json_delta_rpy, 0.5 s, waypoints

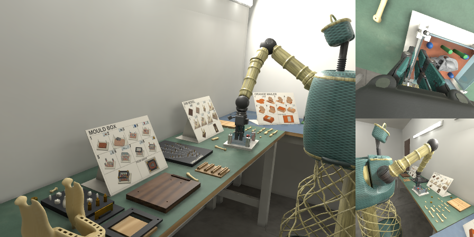R 575 -40 933, 0 0 -100, -7 -100 0, 12. Base. Camera 244 1921 1487, 36 -91 -22, -93 -37 4

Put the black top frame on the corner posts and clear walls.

{"arm": {"position": {"x": -0.4, "y": -1.8, "z": 32.8}, "rotation": {"roll": 0.0, "pitch": 0.1, "yaw": 0.5}}}
